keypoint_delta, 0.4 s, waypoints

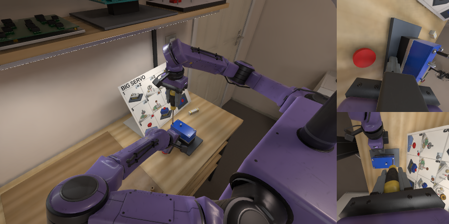R 25 422 521, 0 100 0, -83 0 56, 30. L 48 634 459, 42 77 47, 52 -64 57, 0. Base. Camera 1523, 0 68 73, 100 -1 0

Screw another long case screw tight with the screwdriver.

R499507501474500489529500510 L500504501500500498500500498 B500500500
